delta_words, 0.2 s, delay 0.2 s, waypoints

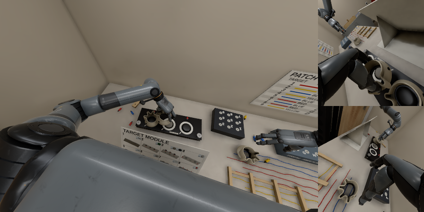R 549 538 119, 0 100 0, -93 0 37, 96, tips 17 -13 122, 29 102 125, 6 107 125, -13 40 67. L 36 600 316, -1 100 2, -84 -2 54, 79, tips 17 1 124, 28 -97 126, 6 -92 125, -14 -43 56. Base. Head 17 57. Camera 756, 0 84 54, 100 0 0

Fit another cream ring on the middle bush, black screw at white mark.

R right 0 tipaway 0t500500500i501504498m500500500r500500500 L right 33 down 40 near 12 tipaway 1 cw 5 close 15t501485501i500505501m500511499r500500500 B500500500 E497499
